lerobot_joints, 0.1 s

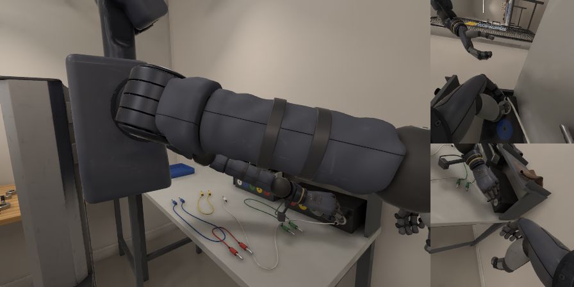R joints 68 51 -75 50 115 -62 -67, 633 -403 114, 0 0 -100, 59 81 0, 53, tips 15 12 124, 21 81 126, 4 81 125, -12 82 122, -27 84 109. L joints 58 -9 -87 38 -4 -3 21, 675 -194 49, 72 -16 -67, -7 95 -31, 1, tips 16 -35 124, 16 -57 125, 6 -45 62, -10 -43 56, -22 -42 51. Torso joints 782. Base. Camera -23 -542 432, 51 85 -15, 85 -52 -2
{"right_j1.pos": 68.4, "right_j2.pos": 50.8, "right_j3.pos": -74.9, "right_j4.pos": 50.2, "right_j5.pos": 115.3, "right_j6.pos": -61.5, "right_j7.pos": -67.2, "right_grip.pos": 56, "right_thumb_x.pos": 15.2, "right_thumb_y.pos": 12.5, "right_thumb_z.pos": 124.2, "right_index_x.pos": 20.6, "right_index_y.pos": 80.9, "right_index_z.pos": 125.6, "right_middle_x.pos": 3.8, "right_middle_y.pos": 80.8, "right_middle_z.pos": 125.3, "right_ring_x.pos": -12.4, "right_ring_y.pos": 82.1, "right_ring_z.pos": 121.6, "right_little_x.pos": -27.1, "right_little_y.pos": 84.3, "right_little_z.pos": 109.4, "left_j1.pos": 57.6, "left_j2.pos": -9.0, "left_j3.pos": -86.8, "left_j4.pos": 38.2, "left_j5.pos": -3.8, "left_j6.pos": -2.6, "left_j7.pos": 21.4, "left_grip.pos": 1, "left_thumb_x.pos": 16.5, "left_thumb_y.pos": -35.4, "left_thumb_z.pos": 123.6, "left_index_x.pos": 15.9, "left_index_y.pos": -57.1, "left_index_z.pos": 125.1, "left_middle_x.pos": 6.3, "left_middle_y.pos": -45.0, "left_middle_z.pos": 62.3, "left_ring_x.pos": -10.0, "left_ring_y.pos": -43.2, "left_ring_z.pos": 55.9, "left_little_x.pos": -22.0, "left_little_y.pos": -42.2, "left_little_z.pos": 51.0, "t1.pos": 782.1, "forward.pos": 0.0, "left.pos": 0.0, "turn_left.pos": 0.0}

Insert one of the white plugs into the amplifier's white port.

{"right_j1.pos": 68.5, "right_j2.pos": 50.2, "right_j3.pos": -74.9, "right_j4.pos": 49.1, "right_j5.pos": 115.4, "right_j6.pos": -61.8, "right_j7.pos": -67.7, "right_grip.pos": 56, "right_thumb_x.pos": 15.3, "right_thumb_y.pos": 12.2, "right_thumb_z.pos": 124.2, "right_index_x.pos": 20.6, "right_index_y.pos": 81.1, "right_index_z.pos": 125.7, "right_middle_x.pos": 3.8, "right_middle_y.pos": 80.9, "right_middle_z.pos": 125.3, "right_ring_x.pos": -12.5, "right_ring_y.pos": 82.0, "right_ring_z.pos": 121.7, "right_little_x.pos": -27.0, "right_little_y.pos": 84.3, "right_little_z.pos": 109.4, "left_j1.pos": 58.0, "left_j2.pos": -10.4, "left_j3.pos": -86.9, "left_j4.pos": 34.7, "left_j5.pos": -3.6, "left_j6.pos": -0.7, "left_j7.pos": 21.5, "left_grip.pos": 0, "left_thumb_x.pos": 17.4, "left_thumb_y.pos": -62.2, "left_thumb_z.pos": 111.6, "left_index_x.pos": 20.8, "left_index_y.pos": -32.5, "left_index_z.pos": 113.2, "left_middle_x.pos": 6.2, "left_middle_y.pos": -45.1, "left_middle_z.pos": 62.3, "left_ring_x.pos": -10.1, "left_ring_y.pos": -43.3, "left_ring_z.pos": 55.7, "left_little_x.pos": -21.7, "left_little_y.pos": -42.2, "left_little_z.pos": 51.1, "t1.pos": 782.1, "forward.pos": 0.1, "left.pos": 0.0, "turn_left.pos": 0.0}
